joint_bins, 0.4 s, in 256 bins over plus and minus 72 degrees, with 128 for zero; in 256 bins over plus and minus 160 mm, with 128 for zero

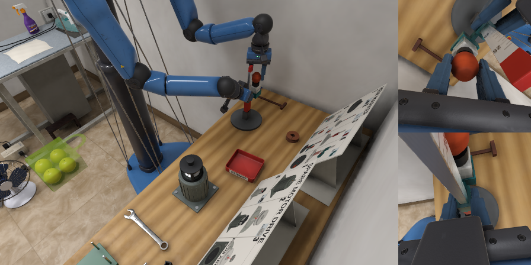R joints -25 10 75 43 -59 -66, 491 123 146, 16 72 -67, 98 -22 0, 21. L joints -4 13 98 1 -111 111, 504 181 215, 0 -2 -100, -96 -29 1, 40. Torso joints 845. Base. Camera 755 -731 855, -37 58 -72, 88 46 -8

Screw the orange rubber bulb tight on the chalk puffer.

128 128 128 128 128 128 0 128 127 129 128 129 52 102 128 128 128 128
